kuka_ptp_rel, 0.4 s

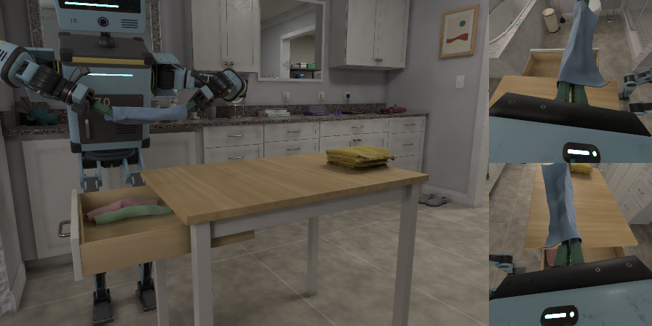R joints 139 41 -127 116 165 -10 83, 486 -34 982, 17 85 -50, 94 1 34, 4. L joints 94 68 -71 112 126 -46 104, 489 187 982, 17 -85 -50, -95 0 -32, 6. Torso joints 405. Base. Camera 1630 -150 1017, -87 45 -18, 46 89 -1

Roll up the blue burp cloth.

R: PTP_REL {A1 -4.36, A2 -4.50, A3 3.89, A4 -8.76, A5 -0.02, A6 -10.84, A7 12.87}
R: GRIP(3.0)
L: PTP_REL {A1 1.07, A2 -3.64, A3 -0.43, A4 -9.93, A5 6.04, A6 -12.09, A7 4.86}
L: GRIP(5.4)
